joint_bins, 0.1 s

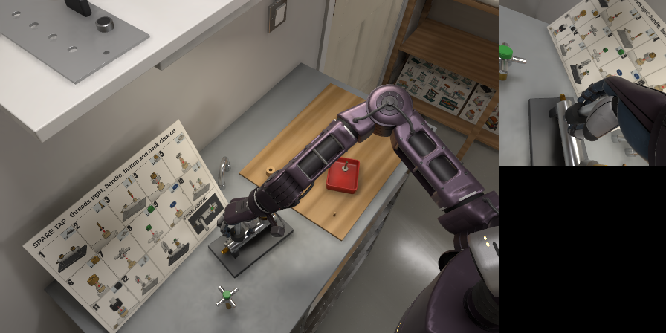R joints 109 24 -118 106 -113 42 -119, 514 25 97, 0 0 -100, 82 57 0, 37, tips 12 15 104, 20 65 106, 6 65 106, -8 34 48, -19 35 44. Torso joints 692. Base. Camera 194 365 965, 39 -47 -79, -78 -63 -1

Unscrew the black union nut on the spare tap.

127 120 131 128 124 154 166 138 128 130 128 128 126 128 128 128 128 128 126 128 127 129 128 128 128 128 128
